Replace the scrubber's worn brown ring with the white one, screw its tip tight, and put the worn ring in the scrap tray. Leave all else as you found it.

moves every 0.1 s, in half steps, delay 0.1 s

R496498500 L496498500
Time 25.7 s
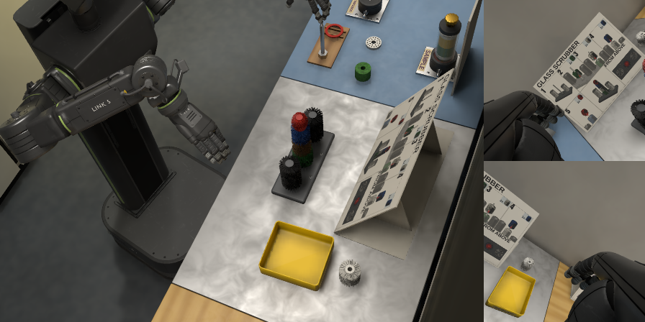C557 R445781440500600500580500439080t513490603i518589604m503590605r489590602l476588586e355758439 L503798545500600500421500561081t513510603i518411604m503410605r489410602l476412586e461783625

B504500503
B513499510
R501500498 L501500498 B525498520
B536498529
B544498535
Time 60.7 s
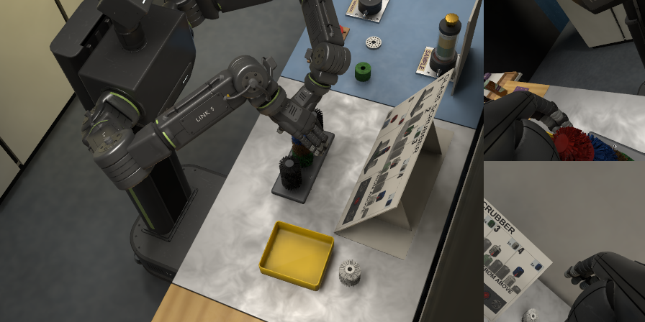C557 R495781438500600500590500457080t513490603i518589604m503590605r489590602l476588586e407758419 L494834486500600500584500554035t513486604i520439605m505438605r492466550l483467545e499789569

L499498502500482500500
L499498502500468500500e495490526
L499498502500456500500
L499498502500440500500t502481496r500499499l500499499
L499498502498428499500t502478495i498511498m499513496e487470547
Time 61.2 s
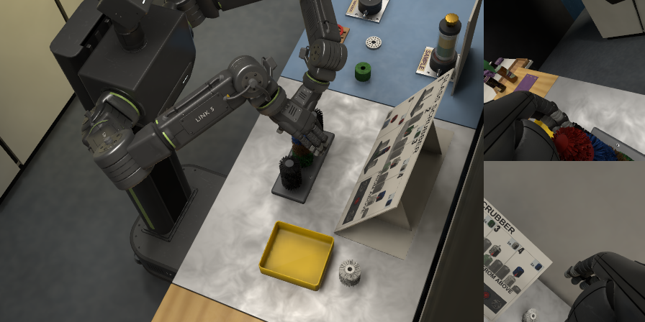C557 R495781438500600500590500457080t513490603i518589604m503590605r489590602l476588586e407758419 L494834486500600500573500568035t512485604i520439605m506438605r491466548l482466543e499788572

L499498502498420499500t503475493i498513497m499514495
L498498504498418499500t503473493i498514497m499515495r500499499
L498498504500416500500t503473492e474438530
L498498504500416500500
L498500504498416499500
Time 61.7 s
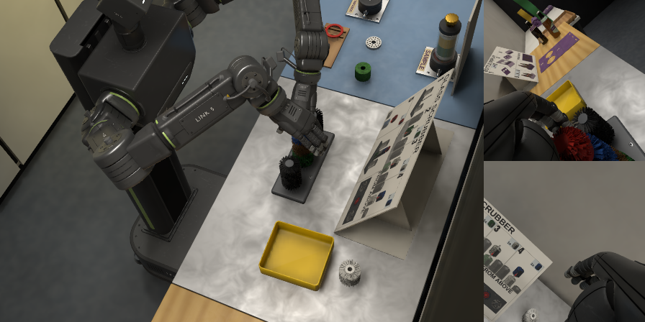C557 R495781438500600501590500457080t513490603i518589604m503590605r489590602l476588586e407758419 L494834487500600500527500596034t513485604i520439605m505438605r492464547l482465543e496781581

L497500503498416499500
L497500503498416499500e469434487
L497500503500416500500e476452479
L498500504500416500500
L498500504500416500500
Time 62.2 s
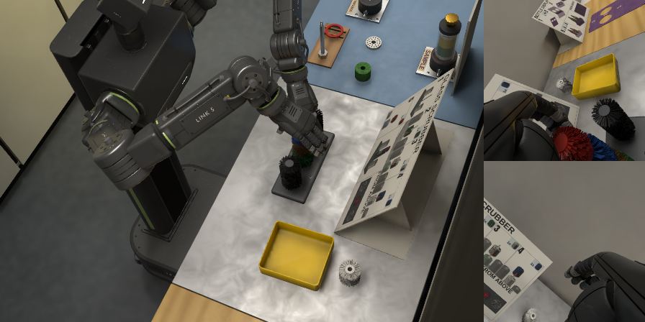C557 R495781438500600501590500457080t513490603i518589604m503590605r489590602l476588586e407758419 L494834487500600500470500595034t513484604i520439606m505438606r492464547l482465543e489766580

L497498503498414499500
L497500503499414497500
L497500503501414498500t501475493i498515496m500516495
L497500503501416498500e482468425
L497500503501416498500
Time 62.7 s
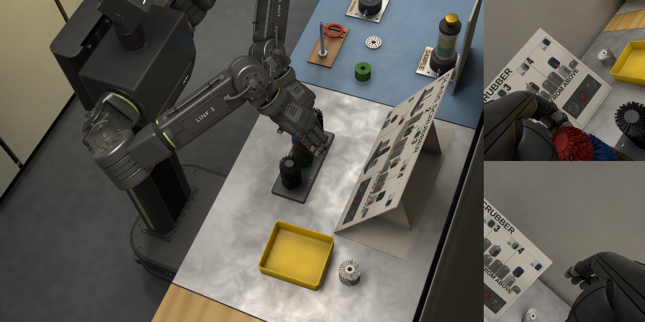C557 R495781438500600500590500457080t513490603i518589604m503590605r489590602l476588586e407758419 L494834487500600499423500563034t513484604i520438606m505438606r492464547l482465543e486759572

L497500503501416498500e474470417
L497500503501414498500e469472415
L497500503500416500500
L497500503500422500500
L495500502502434501500e481494438
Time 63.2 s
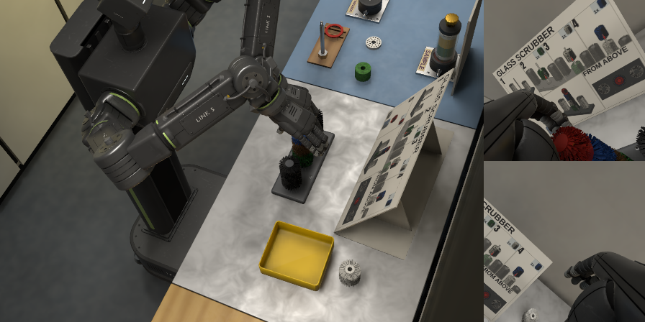C557 R495781438500600500590500457080t513490603i518589604m503590605r489590602l476588586e407758419 L494834487500600499401501511034t512485604i520439605m505438606r492464547l482465543e480753557

L494500504503448499500
L494500504503460499500e479490457
L494498504e478488469
L494496504500486500500e478486480
hold
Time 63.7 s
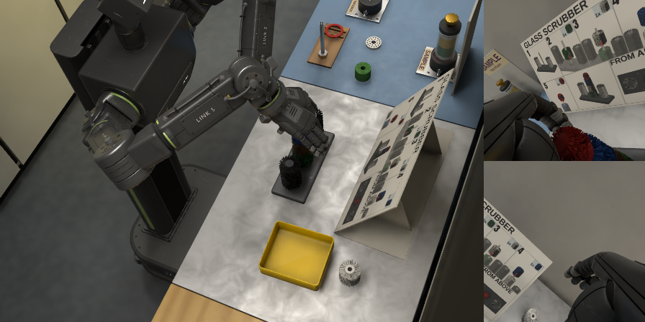C557 R495781438500600500590500457080t513490603i518589604m503590605r489590602l476588586e407758419 L494834487501600500402501480034t513484604i520439605m505438606r492464547l482465543e476752548

hold
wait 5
L497498503500500500500
hold
hold
R497498503
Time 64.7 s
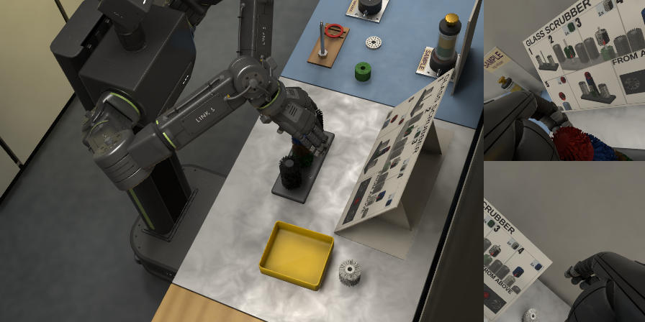C557 R495781438500600500590500457080t513490603i518589604m503590605r489590602l476588586e407758419 L494834487501600499402501478034t513485604i520439606m505438606r492464547l482465543e474750547

Lt501484497i499509498m500510497
Lt500497500i500502500m500502500
Lt500501500i500499500m500499500
Lt500501500i500498500m500498500
Lt500502500i500498500m500498500
Lt500502500i499498500m500498500
Lt500506500i499494500m500494500r500501502l500501501
Lt500507500i500491499m500492499r500501503l500501503
Li500494500m500494499r500503504l500502506
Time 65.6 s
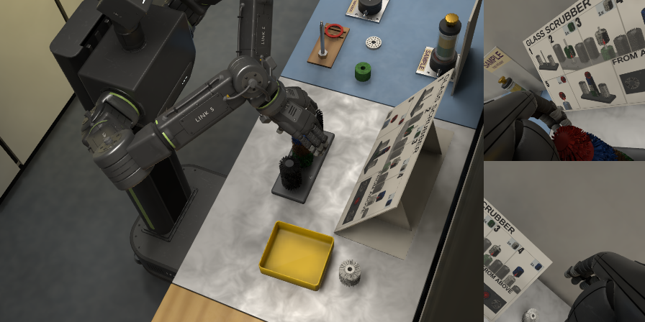C557 R495781438500600500590500457080t513490603i518589604m503590605r489590602l476588586e407758419 L494834487501600500402501478046t513490605i519432606m505432606r492465548l482466543e474750547

Lt500503500r500501505
Ll500500502
Lr500500502l501500501
Lt500499500m500501500r500500502l501500501
L497500501
L497500501500504500500r500500502l500500502
L497500501500516500500
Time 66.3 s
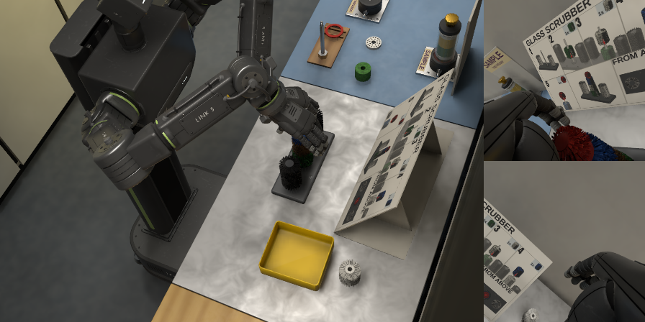C557 R495781438500600500590500457080t513490603i518589604m503590605r489590602l476588586e407758419 L494834487501600500402501478054t513494605i520428606m505428605r492466554l482467549e474750547

L497500501500530500500
L498500504500548500500
L498500504500566500500
L498498504500586500500e524506573
L498498504500600500500
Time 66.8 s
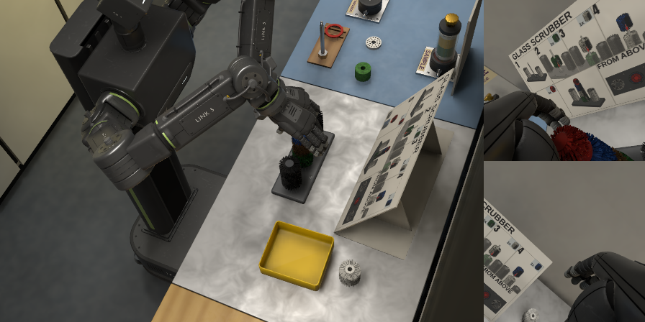C557 R495781438500600501590500457080t513490603i518589604m503590605r489590602l476588586e407758419 L494834487501600500400501501053t513493605i520428606m505428605r492466555l482467550e476751552

L497498503500608500500
L497500503500610500500e547550605
L498500504500612500500
L498500504500612500500
L501498503497612501500
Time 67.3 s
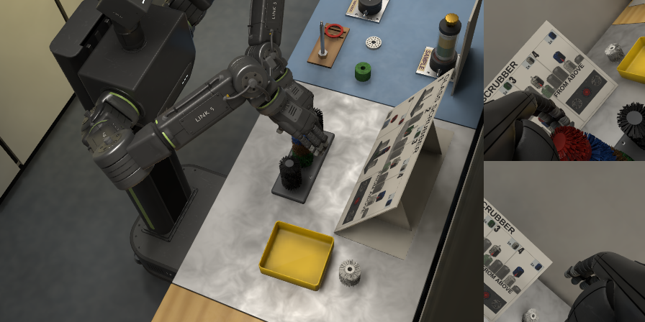C557 R495781438500600500590500457080t513490603i518589604m503590605r489590602l476588586e407758419 L494834487500600501425500567053t513493605i520428606m505428605r492466555l482467550e484756570

L500496500497612501500
L500496500497612501500
L502498501497612501500
L502498501497612501500
L500498500497612503500
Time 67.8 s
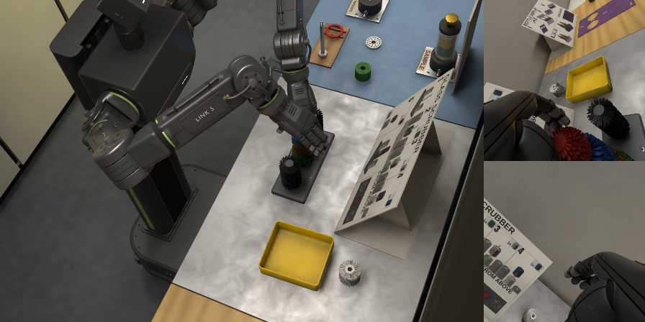C557 R495781438500600500590500457080t513490603i518589604m503590605r489590602l476588586e407758419 L494834487501600502493499600053t513493605i520428606m505428605r492466555l482467550e491771581

L498498499497614503500e536586465
L496498500498610504500
L496498500498600504500
L496498500499584502500e513524438
L496500500499564502500
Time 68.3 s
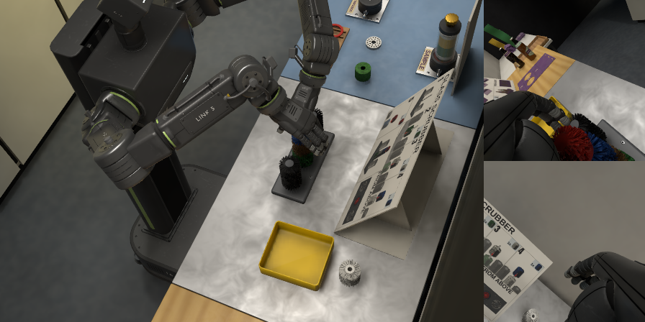C557 R495781439500600500590500457080t513490603i518589604m503590605r489590602l476588586e407758419 L494834487501600500563499577053t513493605i520428606m505428605r492466555l482467550e498787576

L497500501500546500500
L497500501500526500500
hold
hold
hold
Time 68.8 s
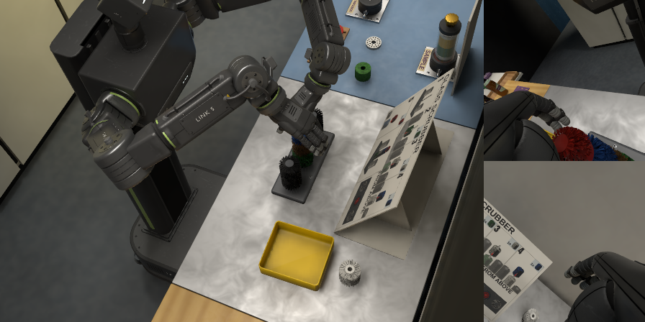C557 R495781438500600500590500457080t513490603i518589604m503590605r489590602l476588586e407758419 L494834486500600500584500554053t513493605i520428606m505428605r492466555l482467550e499789569

hold
Lt500496500i500502500m500504500
Li500503500m500505500
Lt500496500m500505500
L497498501t500496500i500503500m500505500
Lt500496500i500504500m500505500
Lt500496500m500505500
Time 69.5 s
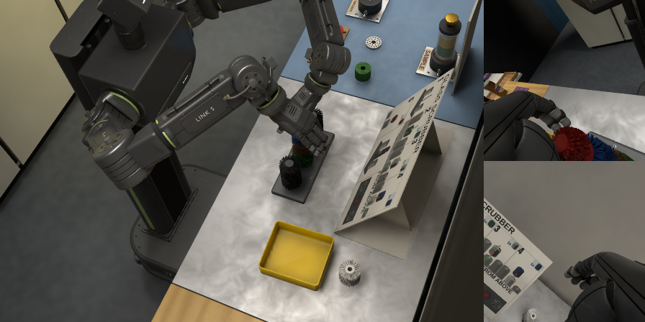C557 R495781438500600500590500457080t513490603i518589604m503590605r489590602l476588586e407758419 L494834487500600500584500554045t513489605i519431606m505434605r492466555l482467550e499789569

Lt500499500i500505500m500505500
Lt500501500i500505500m500501500
Li500506500
Li500506500
Lt500497499i500503499m500502499
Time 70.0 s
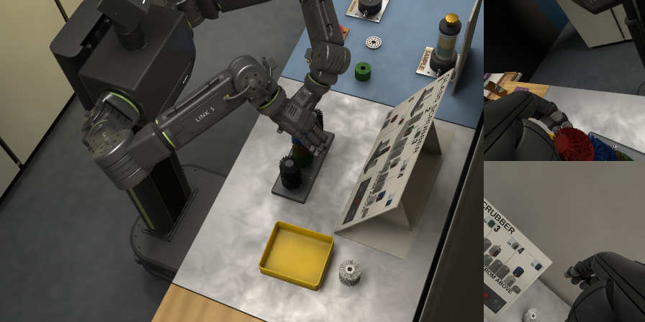C557 R495781438500600500590500457080t513490603i518589604m503590605r489590602l476588586e407758419 L494834486500600500584500554039t513489605i520438606m505437606r492466555l482467550e499789569

Lt501486498i500507498m500507498r500500499l500500499
Lt502476495i499512497m500511497r500500497l501500498
Lt502472493i499515496m499513496
Lt502479496i499512497m499510497l501500498
Lt502482497i499511498m500509498r500500498l501500498
Lr500500498
Lr500500498l500500498
hold
Lt502482496r500500498l500500498
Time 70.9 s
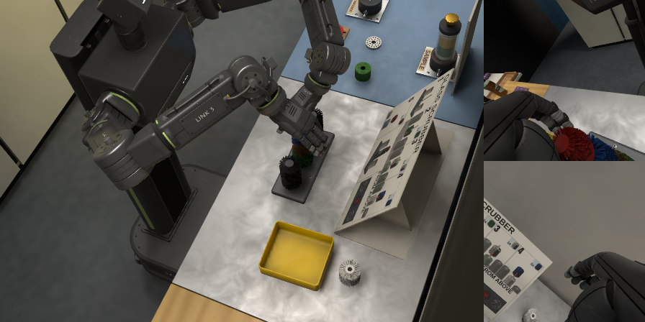C557 R495781438500600500590500457080t513490603i518589604m503590605r489590602l476588586e407758419 L494834486500600500584500554035t513486605i521439606m506439605r492467551l482467546e499789569

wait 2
L499500502500492500500m499509497r500499498l500499499
L499500502500482500500
L498500504500468500500
L498500504500454500500t502481496i498511497r499499499l500499499e494486534
L498500504500440500500t503478495i498512497m500511496
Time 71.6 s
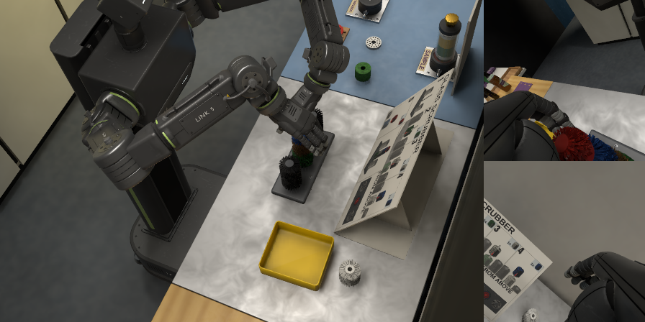C557 R495781438500600500590500457080t513490603i518589604m503590605r489590602l476588586e407758419 L494834486500600500580500560035t512486604i521439606m505439605r492466548l482466544e499789571

L499500502498428499500t503475494i498514497m500512496
L497500503498420499500t504474493i498515496r500499499l500499499e482462547
L497500503498418499500
L498500504497416501500r500499500e472438530
L498498504497416501500
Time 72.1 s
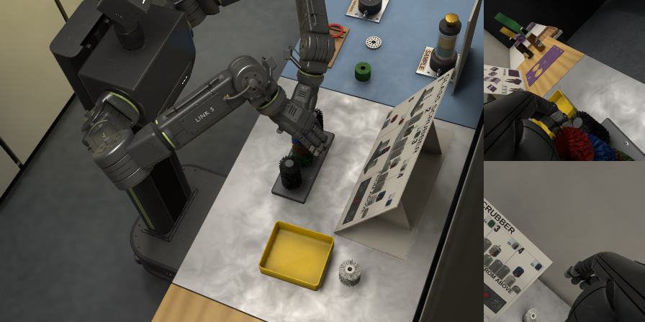C557 R495781438500600501590500457080t513490603i518589604m503590605r489590602l476588586e407758419 L494834486501600500543500590034t512486604i520439605m505439605r491465547l482465543e496782579

L498498504499416502500
L497500503500416500500e461414490
L496500505500416500500e468432484
L496498505498416499500e474448478
L497498503498414499500
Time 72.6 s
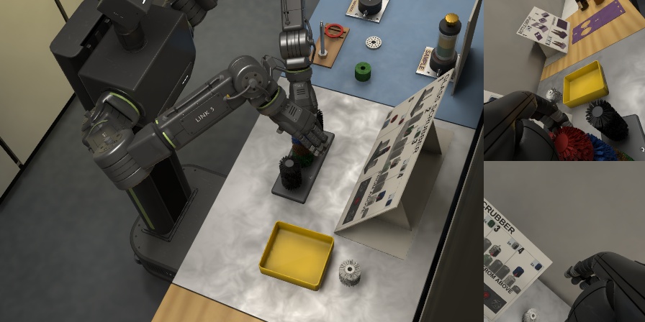C557 R495781438500600500590500457080t513490603i518589604m503590605r489590602l476588586e407758419 L494834487500600500487500599034t513485604i520439605m505439605r491464547l482465543e490767581

L497498503498414499500
L497498503498414499500
L495498502499416497500
L495500502501416498500
L495500502501416498500e481470427
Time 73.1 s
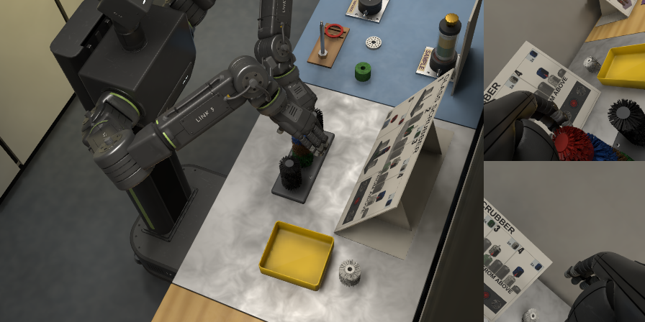C557 R495781438500600500590500457080t513490603i518589604m503590605r489590602l476588586e407758419 L494834487500600500435500576034t513485604i520438606m505438605r491464547l482465543e486759574

L495500502500414500500
L495500502500414500500m500514495
L495500502500414500500e470474416
L495500502501416498500
L495500502501424498500
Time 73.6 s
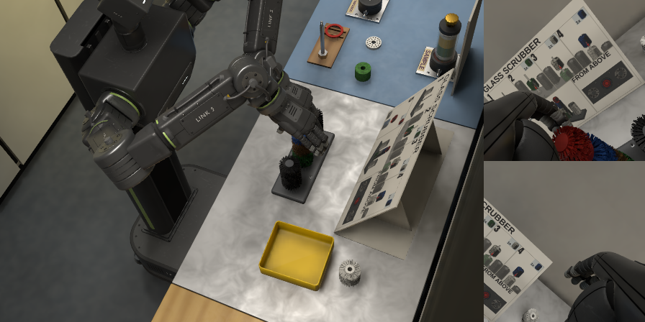C557 R495781438500600500590500457080t513490603i518589604m503590605r489590602l476588586e407758419 L494834487500600500406500533034t513485604i520438606m505438605r491464547l482465543e481754560

L495500502501434498500e477492436
L495500502500448500500
L495498502500460500500
L495496502500474500500
hold
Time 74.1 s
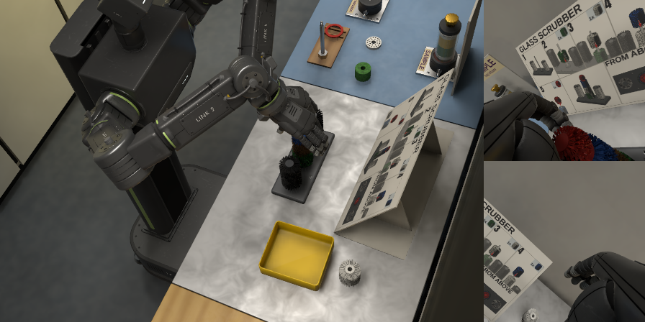C557 R495781438500600500590500457080t513490603i518589604m503590605r489590602l476588586e407758419 L494834487500600500401500487034t513485604i520438606m505439605r491464547l482465543e477752549

hold
hold
L496496500
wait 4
L497498501
Lt501475494
hold
hold
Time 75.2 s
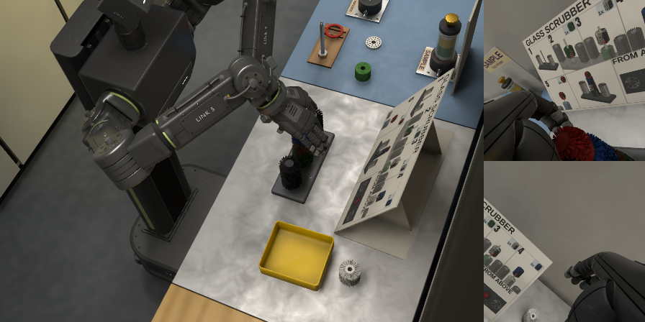C557 R495781438500600500590500457080t513490603i518589604m503590605r489590602l476588586e407758419 L494834487500600500402500479034t513485604i520438606m505439605r491464547l482465543e476752548

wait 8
Lt501480495i498513497m500511497
Lt500492499i499505499m500504499
Lt500501500i500499500m500499500
Lt500501500i500499500m500499500
Lt500502500i500498500m500499500
Lt500502500i500498500m500498500
Lt500505500i500496500m500495500r500500501l500500501
L499500502t500507500i500492500m500490500l500501503
Lm500493500r500502505
Lt500503500i500496500r500501503l500501503
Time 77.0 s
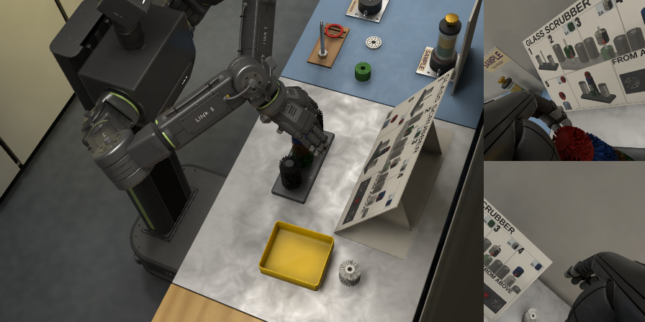C557 R495781438500600500590500457080t513490603i518589604m503590605r489590602l476588586e407758419 L494834487500600500402500478047t513491605i520432606m505432606r491464548l481465544e476752547

hold
Lr500500502l501502503
L495498502500502500500t500499500l501502503
L495498502500510500500
L496498500500524500500r500500502
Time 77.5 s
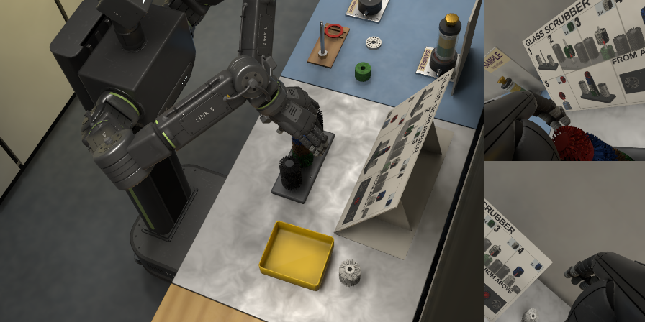C557 R495781438500600500590500457080t513490603i518589604m503590605r489590602l476588586e407758419 L494834487500600500402500479054t513494605i520428606m505428606r492466553l482468548e476752547

L497500501500542500500l500500501
L499500502500558500500r500500502
L498500504500578500500e520506565
L498498504500594500500
L498498504500604500500
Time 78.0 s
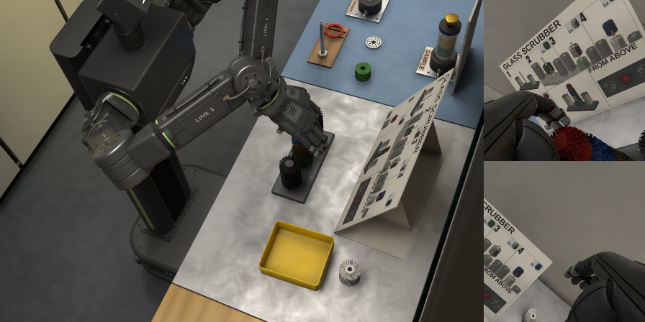C557 R495781438500600501590500457080t513490603i518589604m503590605r489590602l476588586e407758419 L494834487500600500401500514053t513493605i520428606m505428606r492466555l482468550e479752554

L498498504500610500500e530530598
L498500504498612499500
L498500504498612499500
L499498502497612501500e539568584
L499498502497612501500
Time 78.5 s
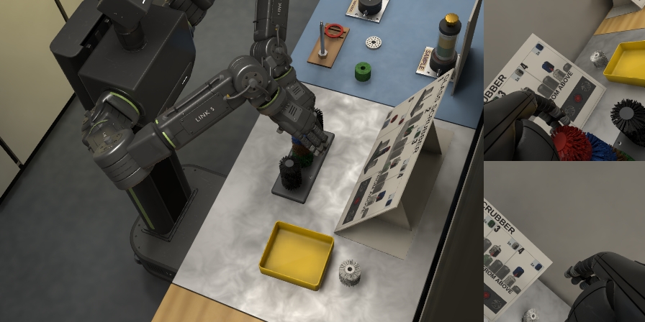C557 R495781438500600500590500457080t513490603i518589604m503590605r489590602l476588586e407758419 L494834487500600501438500578053t513493605i520428606m505428606r492466555l482468550e485758572

L501498503497612501500
L502498501497612501500
L500498500497612501500
L498498499497612501500
L497498501497614503500
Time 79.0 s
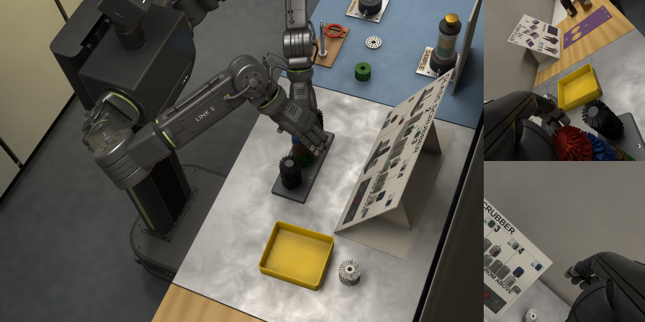C557 R495781439500600500590500457080t513490603i518589604m503590605r489590602l476588586e407758419 L494834487501600501510499600053t513493605i520428606m505428606r492466555l482468550e493774582

L497498501498612504500e531574452
L496500500498604504500
L496500500499590502500e516530437
L496500498499572502500
L496498500500554500500
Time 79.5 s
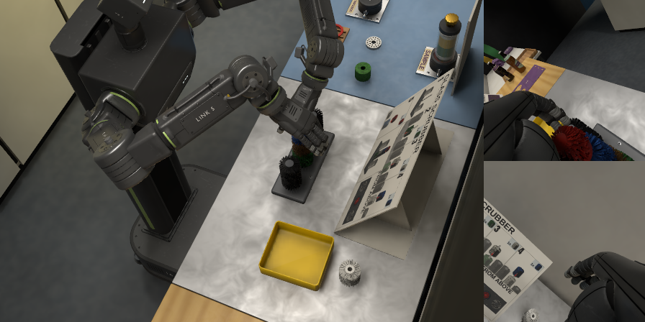C557 R495781438500600500590500457080t513490603i518589604m503590605r489590602l476588586e407758419 L494834487500600500572500569053t513493605i520428606m505428606r492466555l482468550e499789575

L496498500500534500500e502504468
L497498501500518500500
hold
hold
hold
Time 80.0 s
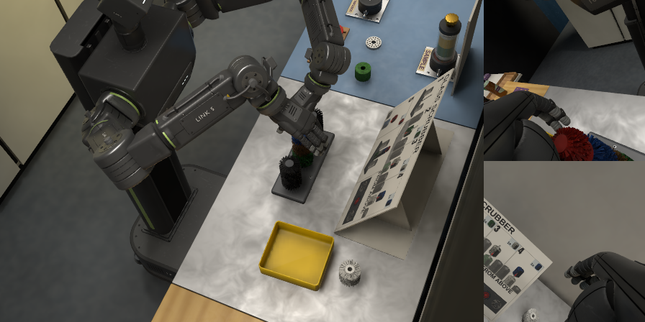C557 R495781438500600500590500457080t513490603i518589604m503590605r489590602l476588586e407758419 L494834487500600500585500553053t513493605i520428606m505428606r492466555l482468550e499789569

hold
Lt500496500i500504500m500505500
hold
Lt500496500m500505500
Lt500496500i500504500m500505500
Lt500496500i500505500m500506500
Lt500496500i500505500m500506500
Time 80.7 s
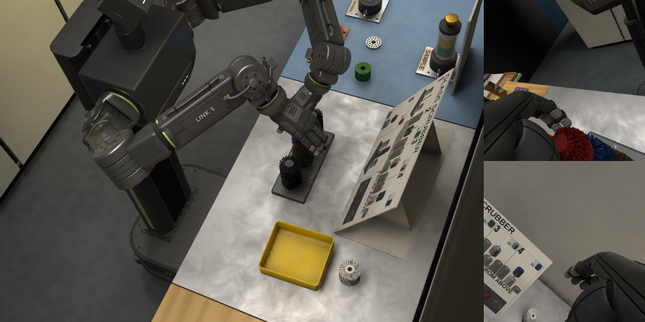C557 R495781438500600500590500457080t513490603i518589604m503590605r489590602l476588586e407758419 L494834487500600500585500553044t513489605i520432606m505433606r492466555l482468550e499789569

Lt500496500i500506500m500506500
Lt500501500i500506500m500501500
Lt500499500i500502500m500502499
Lt500489499i499505499m500506498
Lt501480496i499508498m500510497r500500498l501499498
Lt501479496i499509498m500511497
Lt501479495i499511497m499512496r500500498
Lr500500498l501500498
Lr500500498
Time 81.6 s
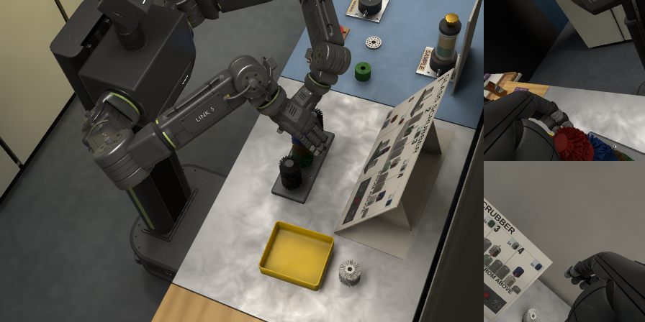C557 R495781438500600500590500457080t513490603i518589604m503590605r489590602l476588586e407758419 L494834486500600500585500553035t513485605i521439605m505438605r492466553l482467548e499789569

Lm500512497r500500498l500500498
hold
Lt502480495r500500498l500500498
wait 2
L497498501500492500500t502478495i498511498m500512496r500499498l500499499
L499498502500482500500
L499498502500466500500t502477494i498512497l500499499
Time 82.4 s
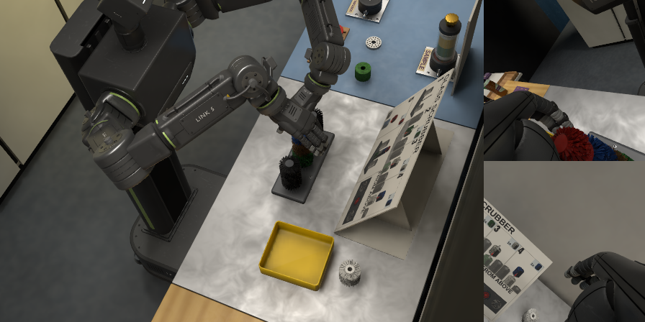C557 R495781438500600500590500457080t513490603i518589604m503590605r489590602l476588586e407758419 L494834486500600500584500555035t513485605i520439605m505438606r492465549l482466544e499789569

L499498502500454500500m500513496r500499499l500499499e495486533
L499498502500440500500t502474493i498514497m500514496
L499498502498428499500t502473492m500515495
L498498504498420499500t502472492i498515496r499499499e482460547
L498498504498418499500
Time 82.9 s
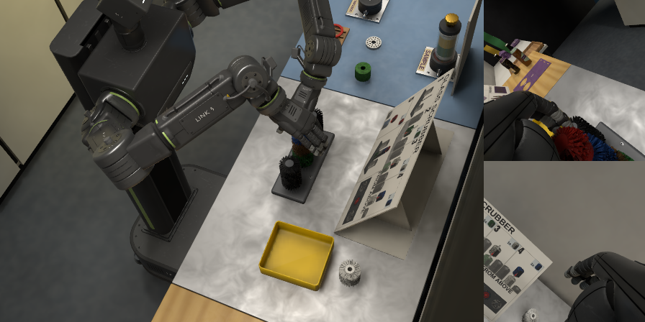C557 R495781438500600500590500457080t513490603i518589604m503590605r489590602l476588586e407758419 L494834486500600500558500581034t513485604i520439606m505438606r492464548l482465543e498786576

L498498504500416500500
L499498502500416500500e471430518
L497498501498416499500
L497498503498416499500
L498498504498416499500e465426485
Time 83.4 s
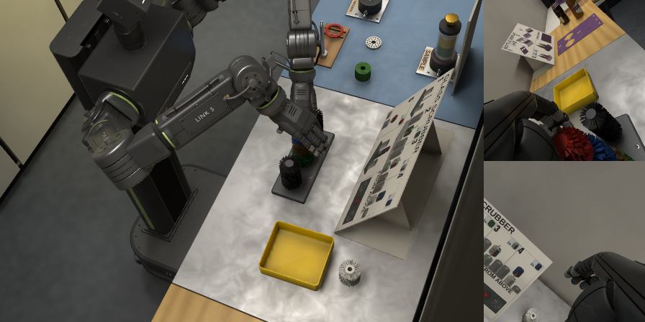C557 R495781438500600500590500457080t513490603i518589604m503590605r489590602l476588586e407758419 L494834487500600500504500600034t512485605i521439605m505438606r491464547l482465543e493774582

L498498504500416500500e477452482
L498498504500416500500
L498498504498416499500
L498498504498416499500
L497498503499416497500
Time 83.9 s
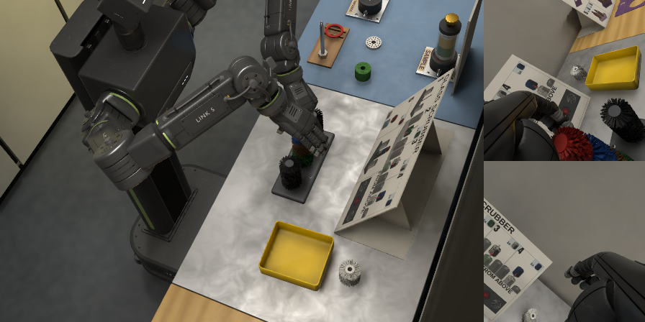C557 R495781438500600501590500457080t513490603i518589604m503590605r489590602l476588586e407758419 L494834487500600500449500586034t512485604i521439605m505438606r491464547l482465543e488763578

L497498503501414498500
L497498503501414498500t504473492
L497498503501414498500e480472424
L494498504501416498500e475470420
L495500502501416498500e469468415
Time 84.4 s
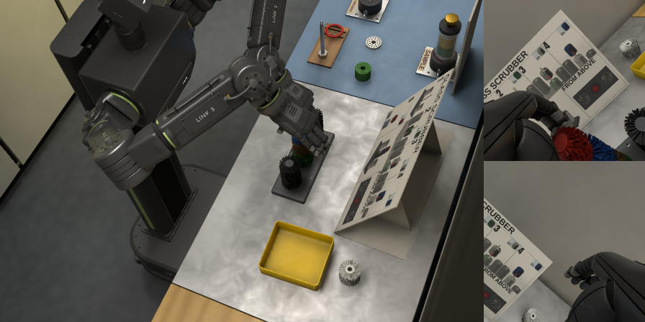C557 R495781438500600500590500457080t513490603i518589604m503590605r489590602l476588586e407758419 L494834487500600500410500544034t513485605i521439605m505438606r491464547l482465543e485758567

L495500502501416498500
L495500502501424498500
L495498502500434500500e479494437
L495498502500448500500e474488448
L495498502502460501500e469482454
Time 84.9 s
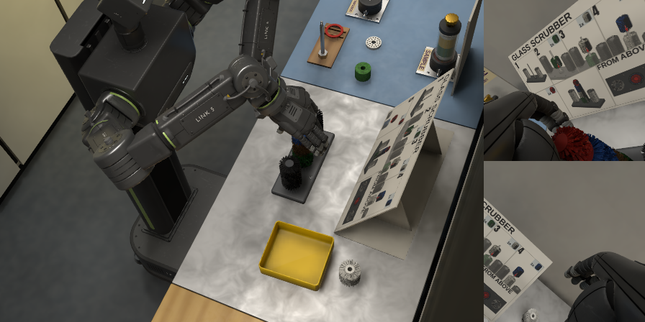C557 R495781438500600500590500457080t513490603i518589604m503590605r489590602l476588586e407758419 L494834487501600499400501493034t513485604i521439605m505438606r491464547l482465543e479753552

L495496502
L495494502
L495494502500494500500
hold
L495494502
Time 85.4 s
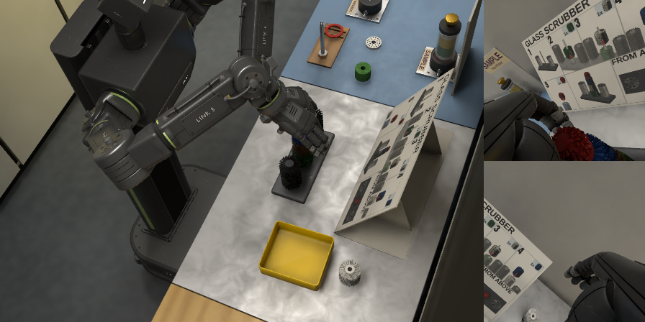C557 R495781438500600500590500457080t513490603i518589604m503590605r489590602l476588586e407758419 L494834487501600500402501479034t513485604i521439605m505438606r491464547l482465543e475751547

hold
hold
hold
hold
L497498503
hold
hold
hold
hold
L497498503
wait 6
Lt501478494i497513497m500512496
Lt500491499i499505499m500505499
Lt500501500i500499500m500499500
Lt500501500m500499500
Lt500502500i500498500m500498500
